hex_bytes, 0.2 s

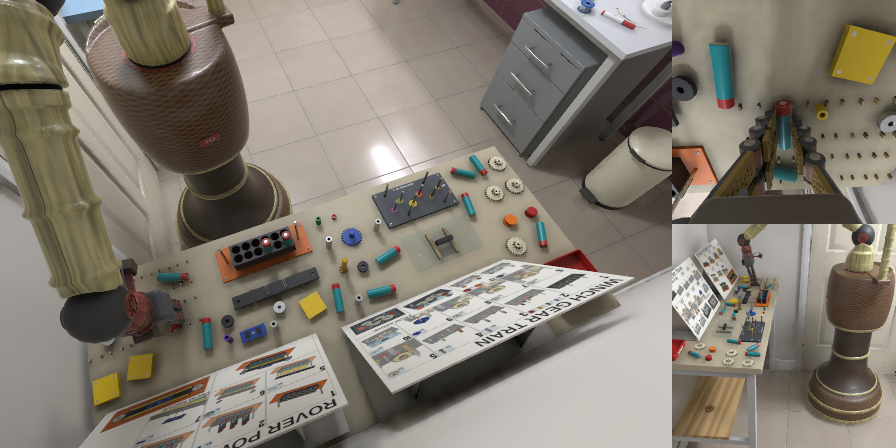R -334 747 184, -9 97 22, -93 0 -38, 17. Base. Camera 774, 2 88 48, 100 -2 0

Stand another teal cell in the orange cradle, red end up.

7CA80B72B7F980C801FF0800800800
